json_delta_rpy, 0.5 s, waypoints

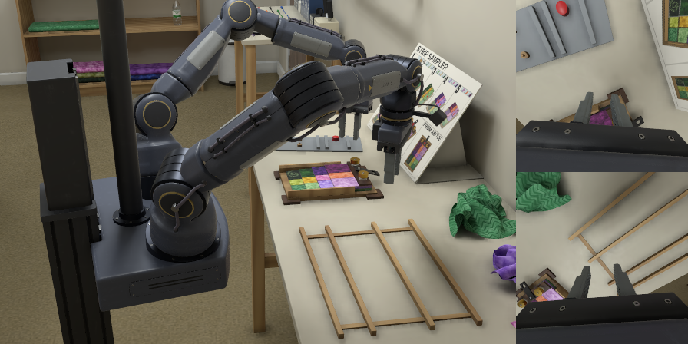R 510 -213 1016, 0 0 -100, -66 -75 0, 37. L 596 186 941, 0 0 -100, 74 -67 0, 29. Base. Camera -131 -1337 1629, 26 86 -43, 95 -30 -1

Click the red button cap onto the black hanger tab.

{"right": {"position": {"x": 0.0, "y": -0.1, "z": 0.2}}, "left": {"position": {"x": 22.6, "y": 109.6, "z": -9.9}, "rotation": {"roll": 0.0, "pitch": 0.2, "yaw": 56.4}}}
